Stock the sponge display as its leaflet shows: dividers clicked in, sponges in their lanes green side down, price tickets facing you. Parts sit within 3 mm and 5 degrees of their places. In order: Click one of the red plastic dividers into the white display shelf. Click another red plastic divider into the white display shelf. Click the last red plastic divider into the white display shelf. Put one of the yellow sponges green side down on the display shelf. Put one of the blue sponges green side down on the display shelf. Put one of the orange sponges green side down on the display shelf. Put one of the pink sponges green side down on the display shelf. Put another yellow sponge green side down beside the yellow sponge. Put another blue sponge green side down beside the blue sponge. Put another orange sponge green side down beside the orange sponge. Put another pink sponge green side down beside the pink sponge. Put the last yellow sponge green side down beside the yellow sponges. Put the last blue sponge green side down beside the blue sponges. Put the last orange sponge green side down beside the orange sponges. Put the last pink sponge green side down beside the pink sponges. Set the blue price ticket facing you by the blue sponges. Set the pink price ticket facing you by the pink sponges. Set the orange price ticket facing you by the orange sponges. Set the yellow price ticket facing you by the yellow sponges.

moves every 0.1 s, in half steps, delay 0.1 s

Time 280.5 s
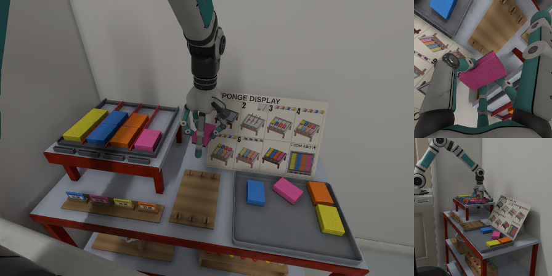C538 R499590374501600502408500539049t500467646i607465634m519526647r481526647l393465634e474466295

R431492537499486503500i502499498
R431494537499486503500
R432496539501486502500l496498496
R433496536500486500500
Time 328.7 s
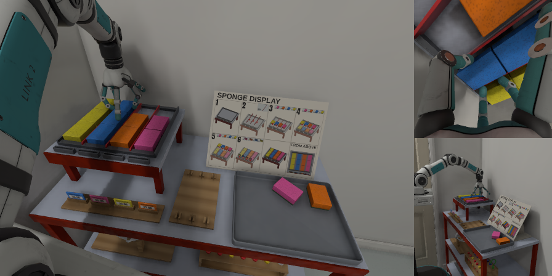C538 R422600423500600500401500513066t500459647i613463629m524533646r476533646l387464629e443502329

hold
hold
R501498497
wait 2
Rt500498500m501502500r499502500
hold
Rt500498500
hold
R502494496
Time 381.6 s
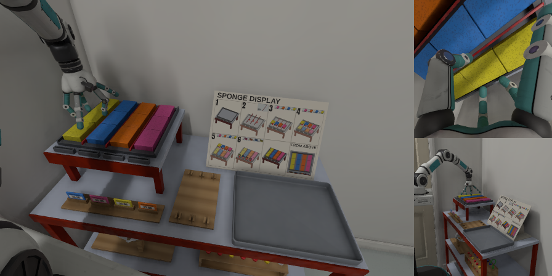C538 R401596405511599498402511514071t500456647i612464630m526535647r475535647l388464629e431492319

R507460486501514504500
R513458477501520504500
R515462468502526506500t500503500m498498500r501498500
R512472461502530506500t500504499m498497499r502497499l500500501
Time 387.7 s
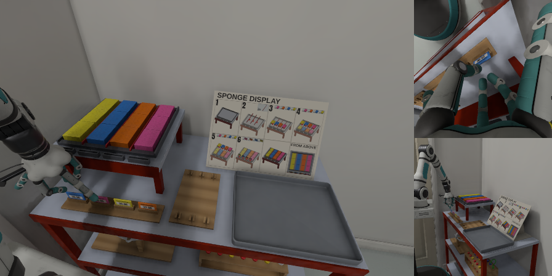C538 R401623344502599515513485598018t500483646i613463629m510513646r490514646l388464629e440486278

R502522503
R502528503
R502532503
R503534501502498499500
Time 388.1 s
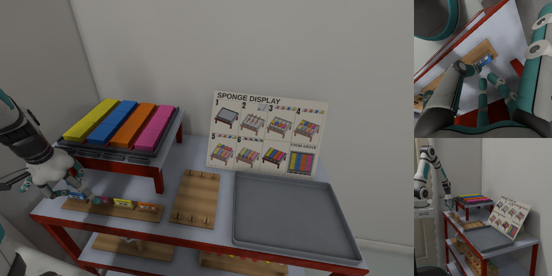C538 R402628345502599515514485598018t500483646i613463629m510513646r490514646l388464629e439487281

R502530499
R501526497
R502522499
R502518499
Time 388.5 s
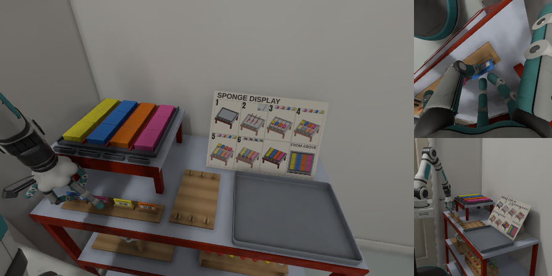C538 R402634345502599516513484598018t500483646i613463629m510513646r490514646l388464629e435490285

R502512499
R502506499
R502502499
hold
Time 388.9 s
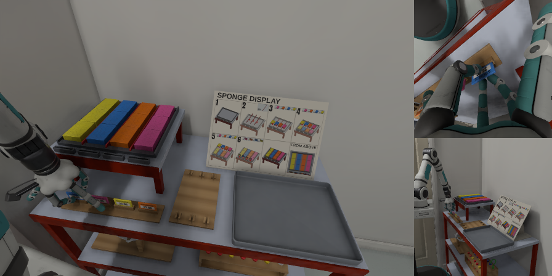C538 R402637345502599516513484598018t500483646i613463629m510513646r490514646l388464629e434491287

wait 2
Rt500503500m498498500r502498500
Rt500504500m497496500r503496500
Rt500504500
Rt500504500m497496500r503496500
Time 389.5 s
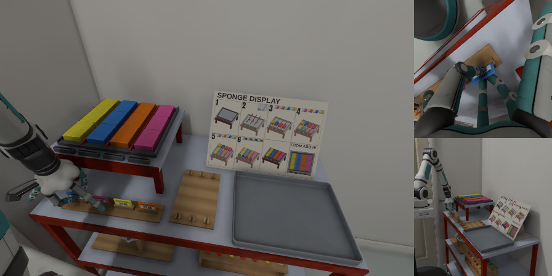C538 R402637345502599516513484598012t500486646i613463629m508511647r491512647l388464629e434491287

Rt500504500m497496500r503496500
Rt500504500m497496500r503496500
Rt500504500m496495501r504495500
Rt500499500m495494501r505494501
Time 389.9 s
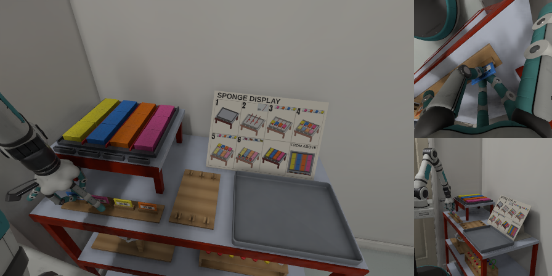C538 R402637345502599516513484598004t500490647i613463629m507508648r493508648l388464629e434491287

Rt500505497i499500501m495495496r505495496l501500501
Rt500511493i496501503m492491491r508491491l504501504
Rt500516490i493502506m490489487r510489487l506502505
Rt500514491r510489490l506502505
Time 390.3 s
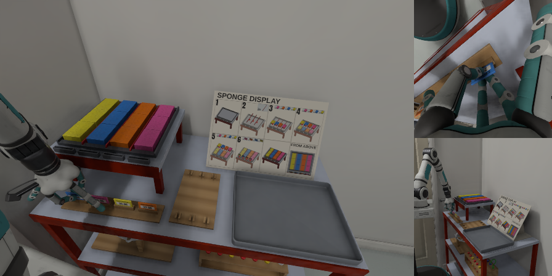C538 R402637345502599516513484598001t500491646i610464631m506506648r494506648l389464631e434491287

Rt500514492i494502505m490488490r510488490l506502505
Rt500513493i494502505l506502505
Ri494502505l506502504
Ri494502504m490487490l506502504
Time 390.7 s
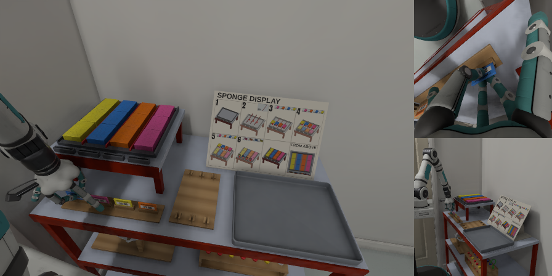C538 R402637345502599516513484598001t500492646i603466637m506507647r494507647l396466637e434491287

Ri496502503l506502504
Ri498501501l507502504
Ri497501502l507502504
R502496499
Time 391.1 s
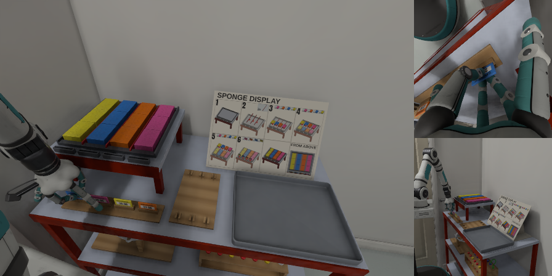C538 R402637345502599516513484598001t500492646i598468641m506507647r494507647l405469642e434491287

R502494499t500513492i497501502l505502502
R502490499
R502486499
R502482499
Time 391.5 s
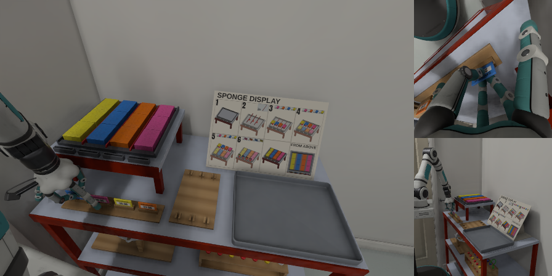C538 R402635345502599516513484598001t500492646i596469643m506507647r494507647l410471645e435491286

R502480499
R502480499
R501482497
R501486497
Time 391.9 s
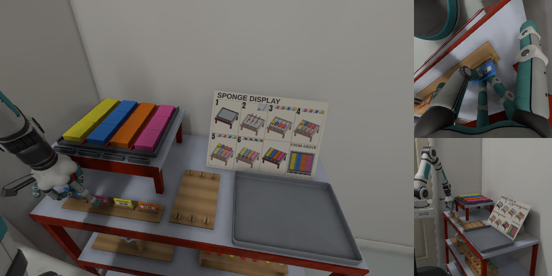C538 R402632345502599516513484598001t500492646i595469643m506507647r494507647l411471645e436489284

R502490499
hold
hold
hold
R502490499
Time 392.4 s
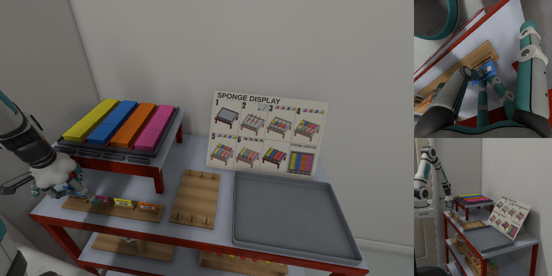C538 R402630345502599516513484598001t500492646i595469643m506507647r494507647l411471645e437489283

R503480498
R505470497
R505462497
R508450497
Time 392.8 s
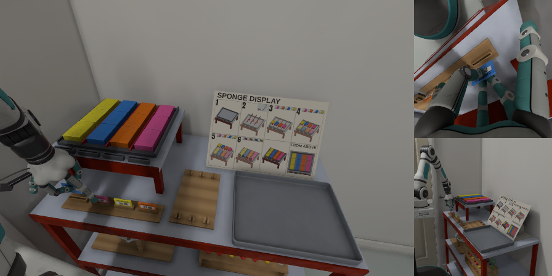C538 R402626345502599516513484598001t500492646i595469643m506507647r494507647l411471645e439487281

R508440497
R508432497
R507426496
R508422497
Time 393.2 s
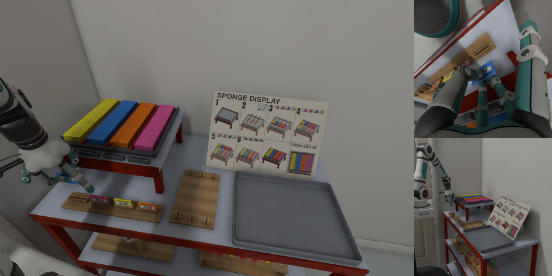C538 R404613345502599516513484598001t500492646i595469643m506507647r494507647l411471645e444484273

R509422499
R510426501
R513432505
R520444518500502500500
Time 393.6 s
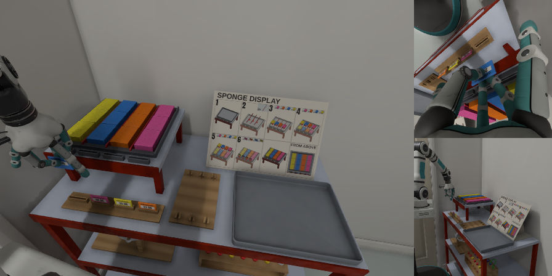C538 R406595345502599516513484598001t500492646i595469643m506507647r494507647l410471645e452481262

R527460530m489488491r511488491
R528478539
R527490540
R525496536
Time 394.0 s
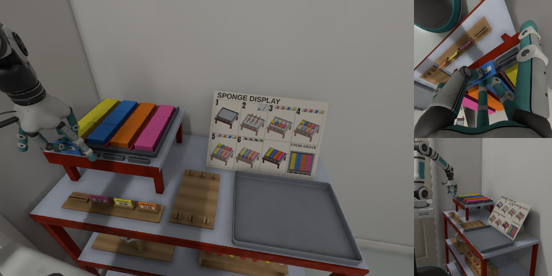C538 R410589352502599516513484598001t500492646i595469643m506507648r494507647l410471645e453481262

R521500532
R518502527
R516506520
R512510514
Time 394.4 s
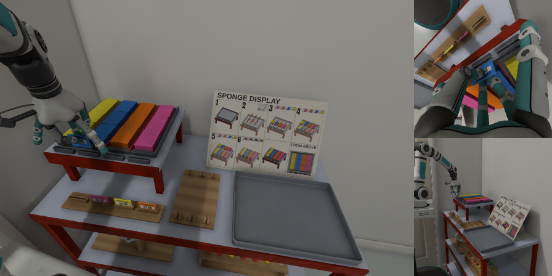C538 R414590359502599516513484598001t500492646i595469643m506507648r494507648l410471645e452481266

R506514506
R503512501
R501508497
R501504497
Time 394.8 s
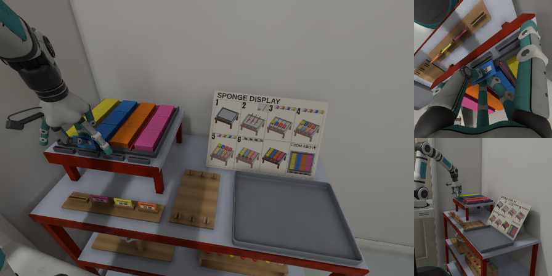C538 R415593360502599516513484598001t500492646i595469643m506507648r494507648l410471645e451482269

hold
hold
hold
R502500499498500501500
R502502499496500501500
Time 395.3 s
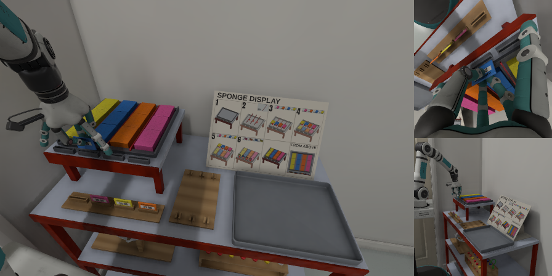C538 R415593360502599515513485598001t500492646i595469643m506507648r494507648l410471645e451482269

R502504499494500502500
R502504499494500502500
R502504499496500501500
R502502499497500499500
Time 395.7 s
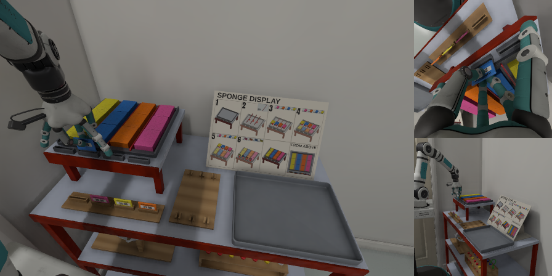C538 R415595360501599511513489598001t500492646i595469643m506507648r494507648l410471645e450482271

R503500498
hold
hold
hold
R502500499498502501500
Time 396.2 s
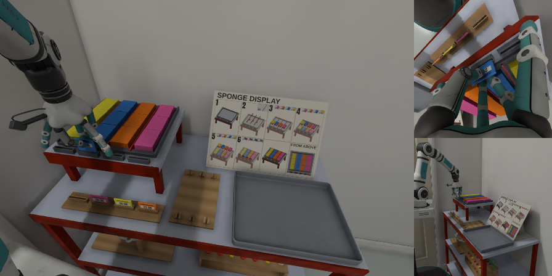C538 R415595360502599511513489599001t500492646i595469643m506507648r494507648l410471645e450483272

R502502499
R502504499498500501500
R501502497
R501502497
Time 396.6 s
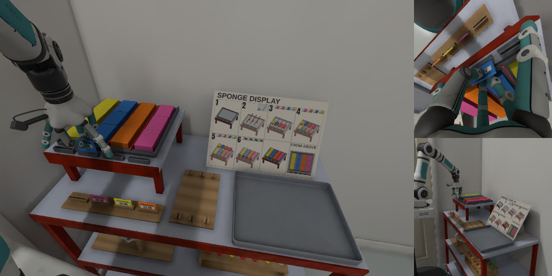C538 R415596360501600509514491599001t500492646i595469643m506507648r494507648l410471645e450483273

R501502497t501513491r512488489
R502502499
R502502499
hold
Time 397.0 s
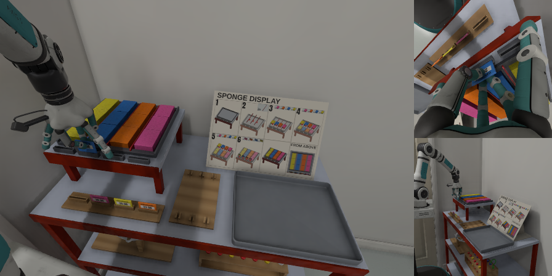C538 R415597360501600509514491599001t500492645i595469643m506507648r495507647l410471645e450483273

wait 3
R501500497
R501504497
R501506497
R501506497
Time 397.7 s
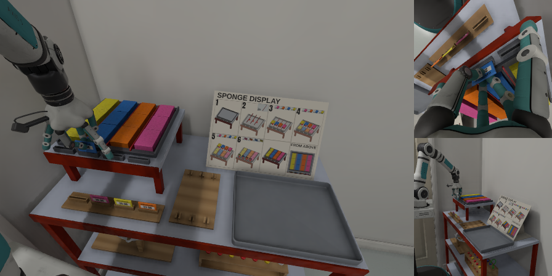C538 R415598360501600509514491599001t500492645i595469643m506507648r495507647l410471645e449483274

R501506497
R503506498
R503506498
R503506498
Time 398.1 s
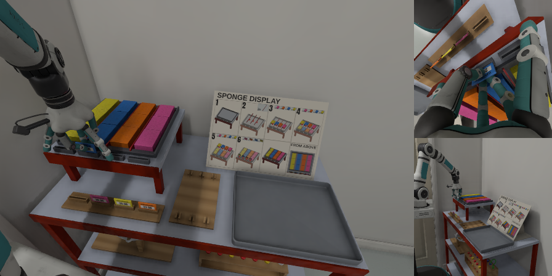C538 R415599360501600509514491599001t500493645i595469643m506507648r495507647l410471645e449483274

R501506497
hold
R501506497
hold
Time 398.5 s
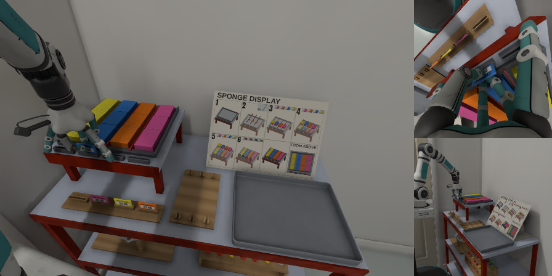C538 R415600360501600510514490599001t500493645i595469643m506507648r495507647l410471645e449483275

Rt501512493m490489491r511488491
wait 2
R502504499t501513492r512487489
R502502499
Rt501513492m489488490
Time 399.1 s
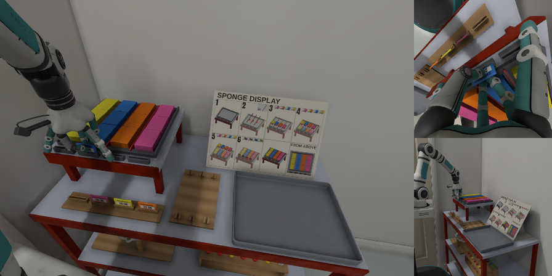C538 R415600360501600509514491599001t500493645i595469643m506507648r494507647l410471645e449483275

R502500496
R502496496t501513492r511488490
R501496497
R502494499
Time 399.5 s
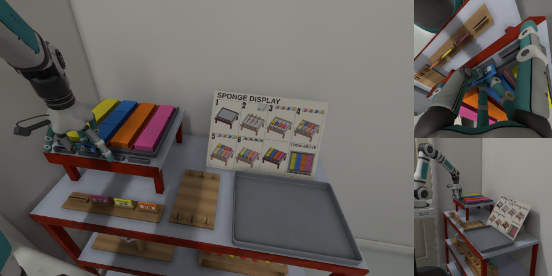C538 R415599360501600509514491599001t500492646i595469643m506507648r494507647l410471645e449483274

hold
hold
hold
R501496497
hold
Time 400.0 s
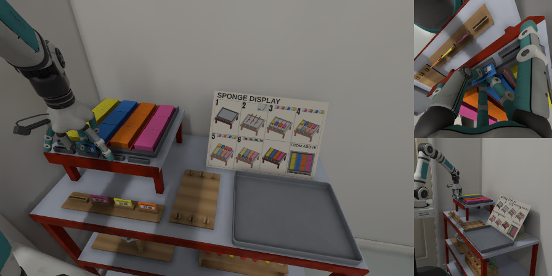C538 R415599360501600509514491599001t500492646i595469643m506507648r494507647l410471645e449483274

R502496499
R502496499
hold
hold
hold
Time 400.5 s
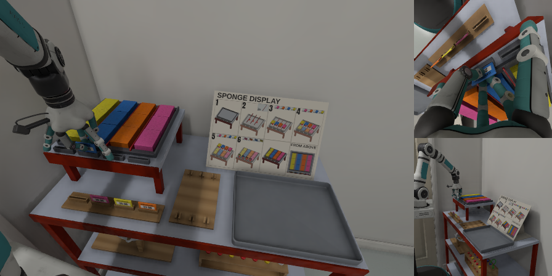C538 R415598360501600509514491599001t500492646i595469643m506507648r494507647l410471645e449483274

R501500497
R501504497
R502506499
R503506498
R503506498t501513492
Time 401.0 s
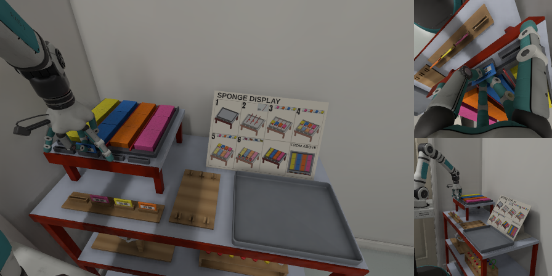C538 R415600360501600509514491599001t500493645i595469643m506507648r494507647l410471645e449483275

R502506496
R502508496t501513492m489489491
Rt501513492m490489491
R503508498t501513492
Rt501513492
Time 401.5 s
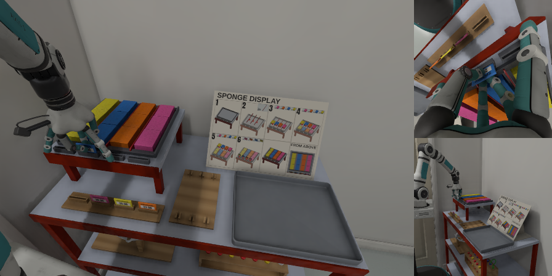C538 R415600360501600510514490599001t500493645i595469643m506507648r495507647l410471645e449483275

R503506498t501512492
R503502498t501512492
R503500498t501512492
R503498498t501513492m489488490
Rt501513492r511487489
